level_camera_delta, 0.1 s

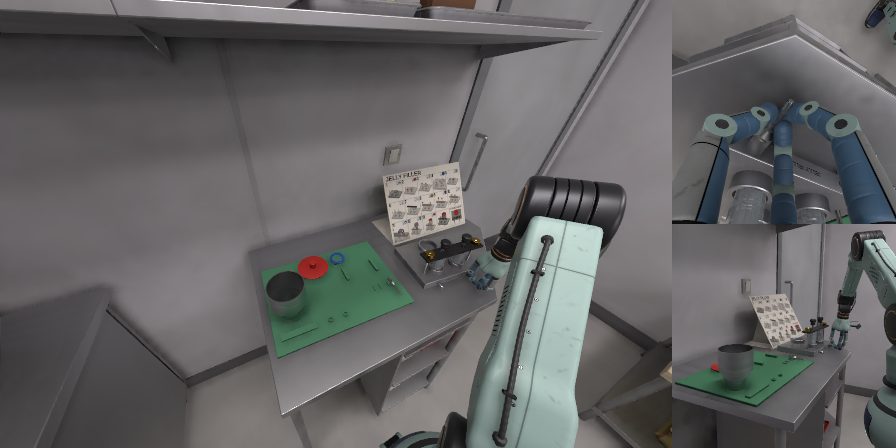R 504 641 509, -4 100 9, -92 0 -39, 6, tips 0 -15 148, 11 3 147, -7 3 146. Base. Camera 665, 0 60 80, 100 0 0

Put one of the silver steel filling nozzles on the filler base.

R499500503500500500494t500513494i494501499m500502501 B500500500
